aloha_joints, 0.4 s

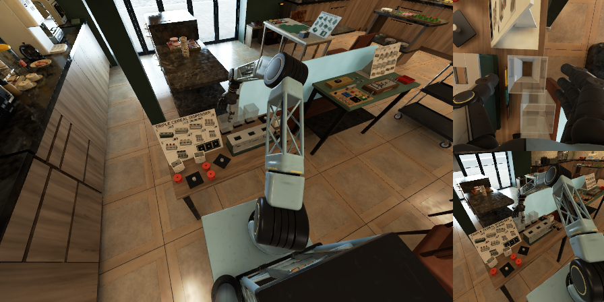R joints 27 59 31 70 -13 60 -7, 877 -82 193, -2 26 -97, 100 10 0, 121, tips 0 -73 176, 30 71 178, 0 71 178, -30 71 178. Torso joints 555. Base. Camera 11 181 937, 57 -18 -80, -30 -96 0
[0.469, 1.026, 0.538, 1.214, -0.232, 1.051, -0.130, 0.80, 0.000, -0.073, 0.176, 0.030, 0.071, 0.178, 0.000, 0.071, 0.178, -0.030, 0.071, 0.178, 0.555, 0.000, 0.000, 0.000]

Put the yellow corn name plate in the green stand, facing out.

[0.462, 1.067, 0.524, 1.221, -0.241, 1.006, -0.143, 0.80, 0.000, -0.074, 0.176, 0.030, 0.071, 0.178, 0.000, 0.071, 0.178, -0.030, 0.071, 0.178, 0.555, 0.000, 0.000, 0.000]
